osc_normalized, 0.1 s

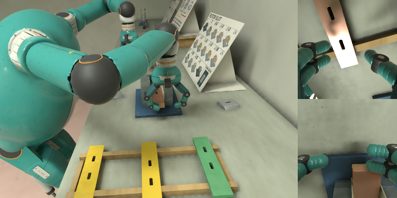R 446 -273 41, 0 0 -100, -99 11 0, 48, tips 0 -33 129, 12 32 130, -12 32 131. L 371 189 79, 1 0 -100, 90 -44 0, 49, tips 0 33 146, 12 -32 147, -12 -32 147. Base. Camera 305 -941 401, 11 90 -43, 99 -15 -5

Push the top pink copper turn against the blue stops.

[0.000, 0.000, 0.000, 0.000, 0.000, 0.000, 0.24, 0.000, 0.000, 0.000, 0.000, 0.000, 0.000, 0.000, 0.000, 0.000, -0.007, 0.062, -0.020, -0.006, -0.007, 0.105, 0.22, 0.000, 0.000, 0.000, 0.000, 0.000, 0.000, 0.000, 0.000, 0.000, 0.000, 0.000, 0.000]
